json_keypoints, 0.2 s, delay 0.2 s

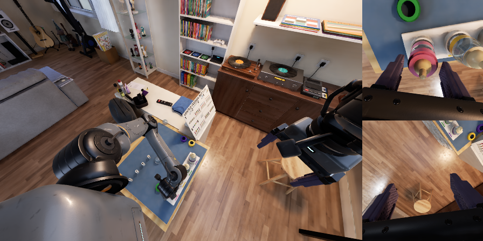R 461 47 1424, 0 0 -100, 0 100 0, 94. L 166 160 903, 0 0 -100, 98 22 0, 64. Base. Camera 191 66 1736, 25 53 -81, 91 -42 0
{"right": {"points": [460.7, 47.2, 1544.1, 460.7, -9.8, 1424.1, 460.6, 104.2, 1424.2]}, "left": {"points": [166.1, 159.9, 1022.6, 207.5, 168.9, 902.7, 125.5, 150.6, 902.5]}, "base": [0.0, 0.0, 0.000]}

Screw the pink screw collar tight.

{"right": {"points": [460.8, 47.2, 1544.4, 460.8, -9.8, 1424.4, 460.8, 104.2, 1424.3]}, "left": {"points": [165.7, 159.1, 1022.3, 183.6, 197.3, 902.4, 147.9, 121.3, 902.3]}, "base": [-0.2, -0.1, 0.000]}
